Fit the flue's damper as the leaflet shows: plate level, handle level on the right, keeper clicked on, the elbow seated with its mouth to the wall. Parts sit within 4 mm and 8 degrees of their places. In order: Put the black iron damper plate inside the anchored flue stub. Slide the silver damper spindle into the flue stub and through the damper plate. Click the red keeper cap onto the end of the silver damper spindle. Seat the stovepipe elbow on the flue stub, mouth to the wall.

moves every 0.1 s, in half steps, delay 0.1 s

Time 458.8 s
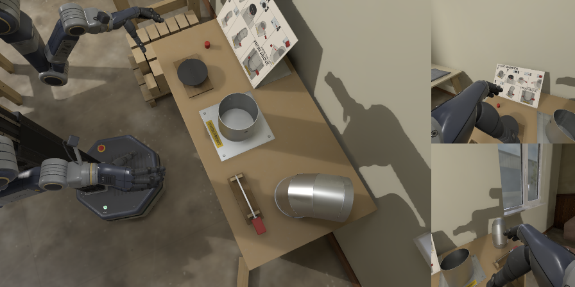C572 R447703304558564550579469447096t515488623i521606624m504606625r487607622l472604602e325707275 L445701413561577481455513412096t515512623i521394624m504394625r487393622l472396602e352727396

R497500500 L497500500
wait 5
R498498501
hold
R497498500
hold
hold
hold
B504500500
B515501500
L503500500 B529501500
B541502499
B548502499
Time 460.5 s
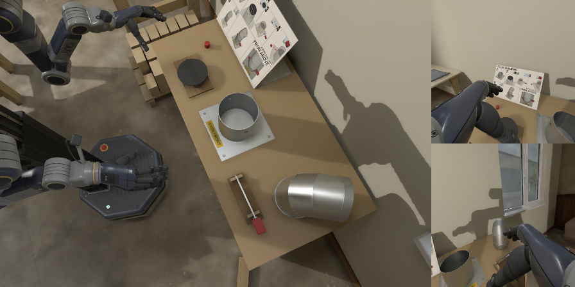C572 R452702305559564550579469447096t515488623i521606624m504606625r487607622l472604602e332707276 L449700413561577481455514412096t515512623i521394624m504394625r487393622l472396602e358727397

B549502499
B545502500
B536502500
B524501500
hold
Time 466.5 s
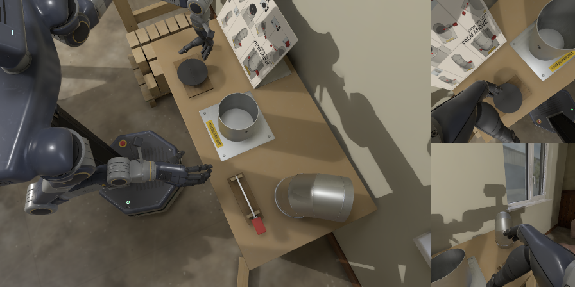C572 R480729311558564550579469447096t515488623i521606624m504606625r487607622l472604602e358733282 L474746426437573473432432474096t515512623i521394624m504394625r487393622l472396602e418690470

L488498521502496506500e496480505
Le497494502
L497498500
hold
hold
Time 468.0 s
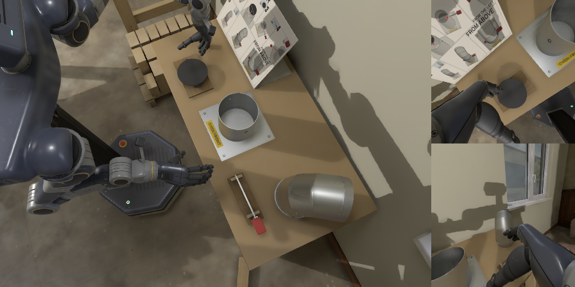C572 R482733312557566549580470448096t515488623i521606624m504606625r487607622l472604602e361735283 L474748430436571472434430472096t515510624i521397625m504396625r488396622l472397603e419690470

R533582511489496515500 L539556517501500502500t500486500i500513500m500512500r500512500l501509504
R535592512487496516500 L544562517i500512500m500512500r500512500l501508504e534520476
R531590512481492518500 L540558518t500489500i500510500m500512500r500512500l500506503e534516476
R528580512477490516500 L533548516t500487500i500511500m500512500r500512500l500511502
R524564510473490514500 L521534509t500486500i500511500m500512500r500512500l500512501
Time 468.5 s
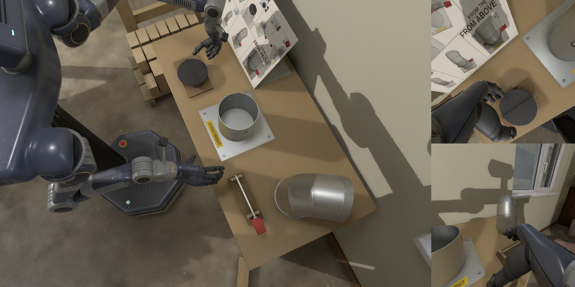C572 R490754315544579543586477455096t515488623i521606624m504606625r487607622l472604602e371742284 L484762434435570472435429472068t515495624i521412626m504411625r488413622l472407608e426694465

R526546509470488514500 L513522505i500510500m500511500r500505500l500512500
R534524503470488516500 Lt500491499i500504499m500503499r500504500l500506500
R543506499471490518500 L500500500t500501500i500503500m500502500r500502500
R556492497478494521500 Lt500495499i500505499m500503499l500501500
R567480491485496523500 Lt501482496i500512498m500507499l500501500
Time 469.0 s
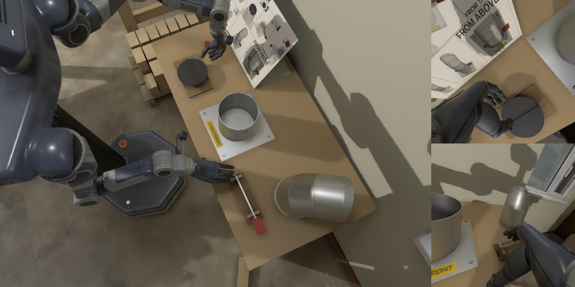C572 R500766316525594522594481471096t515488623i521606624m504606625r487607622l472604602e394751295 L488768436435571472435429472041t515480624i521425625m504424625r488424622l473422609e429697462

R576472483491494529500 Lt500497500i500502500m500501500r500501500
R577470474496490530500t500504501i500496501m500496500r500496500l500497502 Lt500506501i500496501
R575470464500484524500t500511501i500488501m500488500r500488500l500491505
R568472454500478520500t500511501i500487501m500488500r500488500
R557478442499470513500t500513500i500489500m500488500r500488500l501491504
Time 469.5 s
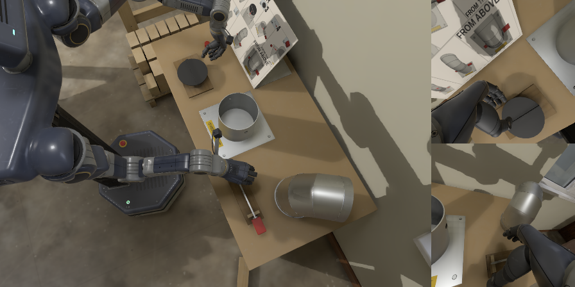C572 R518760311501598518598503480093t515493624i521600626m504601625r488601622l472601604e425749310 L488768436435571472435429472037t515478624i521427625m504426625r488425622l472423609e429697462

R547484432499466506500t500511500i500489500m500488500r500488500l501490503
R536494423497464500500t500504500i500501500m500497500r500494500l500493502
R526504420498464497500t500507500i500496500m500498500r500494500l500494501
R521514419498464494500t500503500m500497500l500497500
R515520418497462492500t500504500i500497500m500495500r500497500
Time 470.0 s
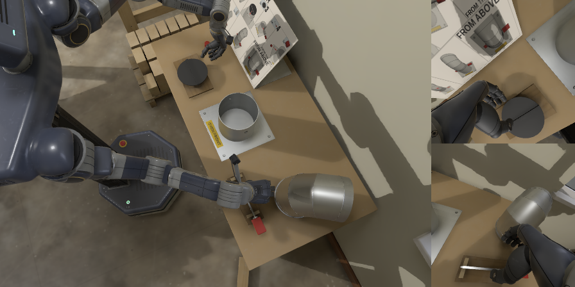C572 R531758290489598514598508515064t515508624i521587626m504588625r488585622l472586609e449738302 L488768436435571472435430472039t515480624i521426625m504426625r488425622l472423609e429697462

R512524417496462491500t499500500i500501500m500499500
R510528421497464490500t500510500i500496500m500498500
R508528433497468490500t500501500i500498500m500498500
R505524445497474492500t501506500i500497500m500497500
R501516460498482494500t500496500m500499500
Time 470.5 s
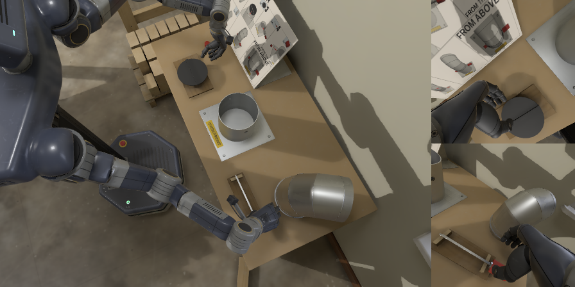C572 R535765269494599509588502547054t515514625i521583626m504583625r488583622l473585609e455732289 L488768436435571472435430472039t515480624i521426625m504426625r488425622l472423609e429697462

R500510476498488494500t500497500
R499504488
hold
R498498501500500500500
hold
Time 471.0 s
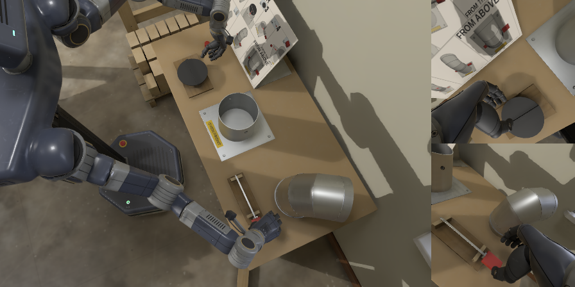C572 R536767265496600508585500553056t515511625i521582626m504582625r488583622l473585609e456731286 L488768436435571472435430472039t515480624i521426625m504426625r488425622l472423609e429697462

R498500501 L497502500
R497508500 L497510500
R497518500 L496520498
R497532500 L493536497
R497544502 L490550497
R497550502 L485554493
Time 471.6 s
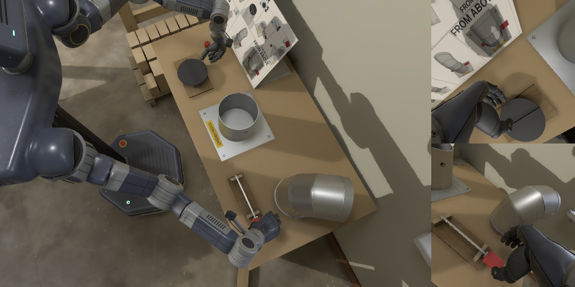C572 R535773265496600508585500553056t515511625i521582626m504582625r488583622l473585609e455732286 L487774436435571472435429472039t515480624i521426625m504426625r488425622l472423609e428701461

R496548501 L481550491e495522493
R497538500 L479538491e492516499
R498526501 L479524491e488512501
R498516501 L483514493
R497510500 L488506497
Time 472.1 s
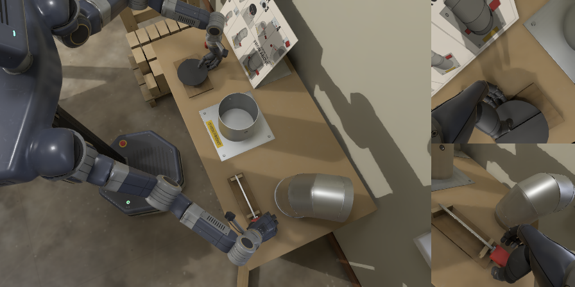C572 R535784265495600508585500553056t515511625i521582626m504582625r488583622l473585609e454733286 L483785433435571472435429472039t515480624i521426625m504426625r488425622l472423609e426706461

L493502497
hold
Rt500504500i500496500m500496500r500496500l500496500 Lt500497500m500503500r500504500l500504500
Rt500505500m500495500r500495500l500495500 Lt500496500m500504500r500505500l500505500
Ri500495500m500495500r500495500l500495500 Lm500504500r500505500l500505500
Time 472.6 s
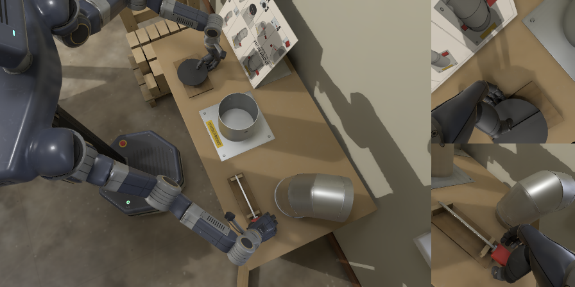C572 R535785265496600508585500553050t515514625i521579626m504579625r488580622l473581609e453733286 L482786433435571472435430472036t515478624i521426625m504428625r488428622l472426609e425706461

Rt500504500i500495500m500495500r500495500l500495500 Lt500497500m500504500r500505500l500505500
Rt500504500i500494500m500495500r500495500l500495500 Lt500497500m500504500r500505500l500505500
Rt500504500i500494500m500495500r500495500l500495500 Lm500504500r500505500l500505500
Rt500504500i500494500m500495500r500495500l500495500 Lt500497500m500504500r500505500l500505500
Rt500504500i500494500m500495500r500495500l500495500 Lt499497500m500504500r500505500l500505500
